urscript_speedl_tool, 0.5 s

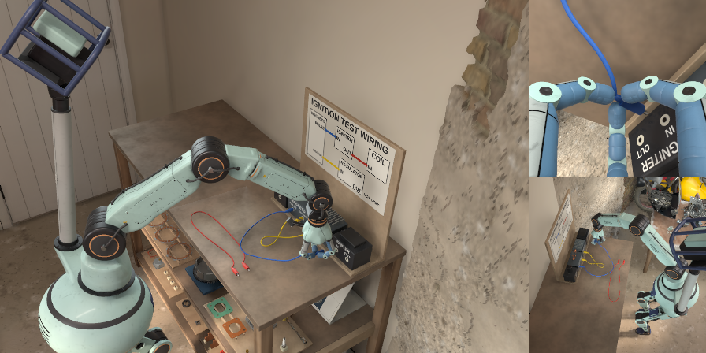R 179 1207 1232, 4 100 3, 82 -4 58, 9, tips 0 -12 132, 11 6 133, -12 6 133. Base. Camera 1258, 1 59 81, 100 -1 0

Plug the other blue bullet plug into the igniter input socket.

speedl(in_tool([-0.011, 0.046, 0.026, 0.00, 0.00, -0.04]), a=5)
rq_move(255)
set_thumb([0.000, 0.000, 0.000])
set_index([0.000, 0.000, 0.000])
set_middle([0.000, 0.000, 0.000])
set_base([0.000, 0.000, 0.000])
